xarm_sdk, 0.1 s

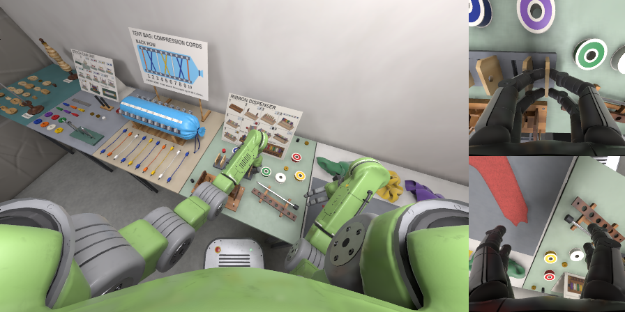R 304 -386 167, 0 0 -100, 0 100 0, 126, tips 18 -74 147, 18 74 147, -18 74 147, -18 -74 147. L 507 -92 64, 0 0 -100, -37 -93 0, 1, tips 18 9 145, 18 -9 145, -18 -9 145, -18 8 145. Base. Head 0 57. Camera 103 -2 826, 54 0 -84, 0 -100 0
right.set_servo_cartesian([304.1, -386.0, 166.7, 179.9, -0.1, 180.0])
right.set_gripper_position(850)
right.move_thumb(18.4, -73.8, 146.7)
right.move_index(18.4, 73.6, 146.7)
right.move_middle(-18.4, 73.6, 146.7)
right.move_ring(-18.4, -73.6, 146.7)
left.set_servo_cartesian([507.1, -91.7, 64.3, -179.9, 0.3, -21.5])
left.set_gripper_position(8)
left.move_thumb(18.4, 8.7, 145.4)
left.move_index(18.4, -8.6, 144.6)
left.move_middle(-18.4, -8.8, 144.5)
left.move_ring(-18.4, 8.4, 144.9)
base.move(0.0, 0.0, 0.0)
head.move(0.1, 57.2)

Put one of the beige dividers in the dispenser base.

left.set_servo_cartesian([507.1, -91.6, 68.0, -179.9, 0.2, -21.6])
left.set_gripper_position(0)
left.move_thumb(18.4, 0.8, 142.0)
left.move_index(18.4, 2.5, 139.6)
left.move_middle(-18.4, 2.5, 139.5)
left.move_ring(-18.4, -3.4, 139.8)
base.move(0.0, -0.1, 0.0)
head.move(-0.1, 57.2)
